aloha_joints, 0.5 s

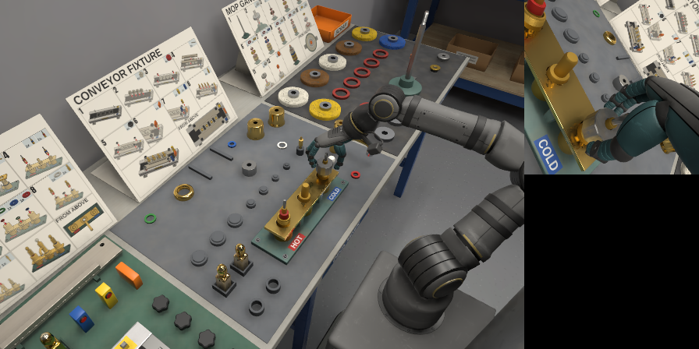R joints -54 -53 -57 121 -31 58 -19, 368 -107 99, 0 0 -100, 92 39 0, 42, tips 13 12 105, 20 67 105, 5 67 106. Torso joints 353. Base. Camera 85 541 779, 41 -56 -72, -81 -59 -1
[-0.934, -0.919, -1.004, 2.110, -0.542, 1.008, -0.325, 0.53, 0.013, 0.012, 0.105, 0.020, 0.067, 0.105, 0.005, 0.067, 0.106, 0.353, 0.000, 0.000, 0.000]

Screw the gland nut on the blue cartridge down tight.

[-1.235, -1.080, -1.152, 1.900, -0.500, 1.299, -0.810, 0.43, 0.013, 0.015, 0.105, 0.020, 0.064, 0.105, 0.005, 0.064, 0.106, 0.352, 0.000, 0.000, 0.000]
